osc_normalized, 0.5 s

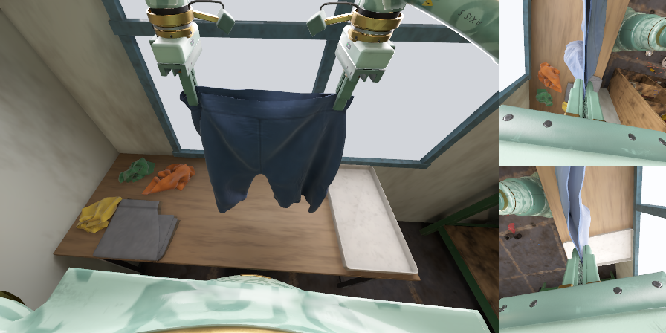R 455 -152 1421, 0 0 -100, 100 4 0, 3. L 444 162 1422, 0 0 -100, -100 -2 0, 3. Base. Head 5 52. Camera 89 7 1648, 61 5 -79, 9 -100 0

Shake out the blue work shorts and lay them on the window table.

[0.000, 0.000, 0.000, 0.000, 0.000, 0.000, 1.00, 0.000, 0.000, 0.000, 0.000, 0.000, 0.000, 1.00, 0.000, 0.000, 0.000, 0.000, 0.000]
